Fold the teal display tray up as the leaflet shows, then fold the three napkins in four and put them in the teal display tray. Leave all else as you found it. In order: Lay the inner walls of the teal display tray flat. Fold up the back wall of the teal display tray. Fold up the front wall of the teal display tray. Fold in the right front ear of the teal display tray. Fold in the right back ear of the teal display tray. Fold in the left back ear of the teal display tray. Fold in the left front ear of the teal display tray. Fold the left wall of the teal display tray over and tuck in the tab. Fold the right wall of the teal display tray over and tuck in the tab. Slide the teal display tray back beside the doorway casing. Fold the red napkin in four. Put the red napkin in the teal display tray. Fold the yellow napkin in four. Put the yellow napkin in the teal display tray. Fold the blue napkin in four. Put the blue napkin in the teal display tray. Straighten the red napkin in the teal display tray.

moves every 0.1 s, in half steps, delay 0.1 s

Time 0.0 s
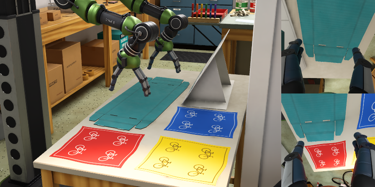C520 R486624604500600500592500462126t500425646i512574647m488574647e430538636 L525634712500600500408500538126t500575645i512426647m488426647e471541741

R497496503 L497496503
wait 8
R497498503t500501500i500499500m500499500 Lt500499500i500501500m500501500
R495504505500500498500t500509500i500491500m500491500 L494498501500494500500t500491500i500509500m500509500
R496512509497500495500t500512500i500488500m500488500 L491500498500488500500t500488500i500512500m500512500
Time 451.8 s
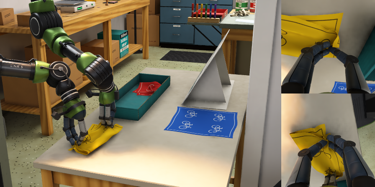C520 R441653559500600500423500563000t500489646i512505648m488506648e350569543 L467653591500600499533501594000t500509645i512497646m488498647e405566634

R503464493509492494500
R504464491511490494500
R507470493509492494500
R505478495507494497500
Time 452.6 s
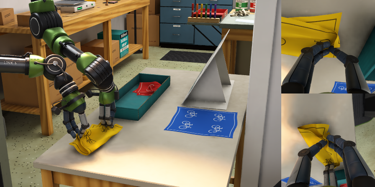C520 R443646557503600508419498558000t500489646i512505648m488506648e346568542 L467653591500600499533501594000t500509645i512497646m488498647e405566634

hold
L498502502504500499500
L498502502509500496500
L498504500511500496500
L498504498511500496500
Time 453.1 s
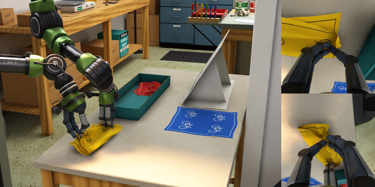C520 R443646557503600508419498558000t500489646i512505648m488506648e346568542 L467653591501600502533498594000t500509645i512497646m488498647e406566633

L496506499511500496500
L498504500511500496500
L498502500
hold
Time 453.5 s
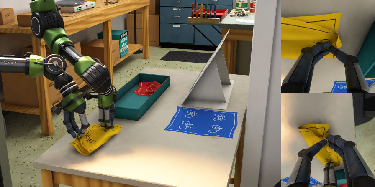C520 R443646557503600508419498558000t500489646i512505648m488506648e346568542 L467654591503600509533491594000t500509645i512497646m488498647e407565630

L498500500502500500500
L498500502
hold
hold
hold
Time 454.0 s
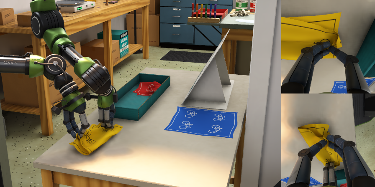C520 R443646557503600508419498558000t500489646i512505648m488506648e346568542 L466654591503599510533490594000t500509645i512497646m488498647e408565629

R500496500502498498500t500509497i500493497m500493497
R502492498504496497500t500508497m500494497
R505486493506494497500t500507498i500494498m500494498
R508482488506492497500t500506498i500495498 L498500500
R510478486507492495500m500495498
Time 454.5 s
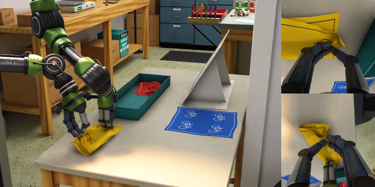C520 R443645556504599510417498556000t500489647i512505648m488506648e345568542 L466654591503599510533490594000t500509645i512497646m488498647e408565629

R512478486507492495500
R514478485507492495500
R514478487507490495500t500505498
R514478485505490495500
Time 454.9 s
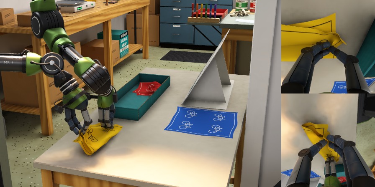C520 R446641554506599515415498552000t500489647i512505648m488506648e343568542 L466654591503599510533490594000t500509645i512497646m488498647e408565629

R516478485505490495500
R514480485506490497500
R514482487506490497500i500496499
R510484490504492497500
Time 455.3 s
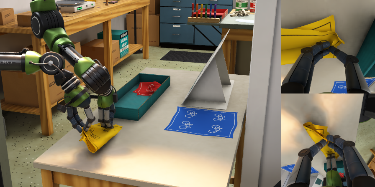C520 R449638552508598520411498546000t500490647i512504647m488506648e344568543 L466654591503599510533490594000t500509645i512496646m488498647e408565629

R508486490504494497500
R503490493502496498500m500496498
hold
R498498500
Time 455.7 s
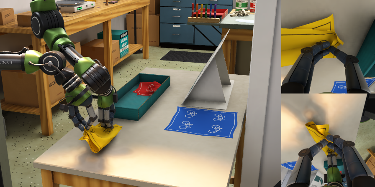C520 R450636550508597521410498543000t500491646i512504648m488504647e344568544 L466654591503599510533490594000t500509645i512496646m488498647e408565629

hold
hold
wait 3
R507502497500498500500t500506497i500495497m500496498 L498492502490498502500
R519504492500496500500t500508497i500493497m500494498 L499486504481496506500i500505498
